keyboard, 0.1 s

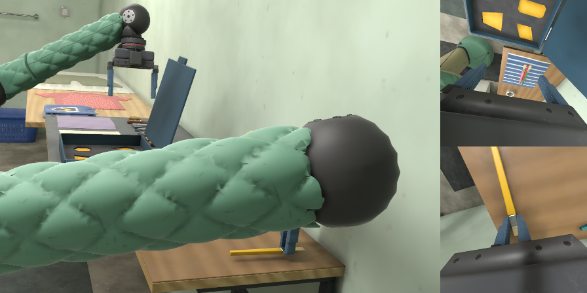R 192 447 981, 0 100 0, -30 0 95, 16. L -228 224 1416, 7 98 -20, 94 0 33, 110. Camera 476, 3 24 97, 99 -11 0

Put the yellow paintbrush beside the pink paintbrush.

R> a3 r8 w3 q1 x2
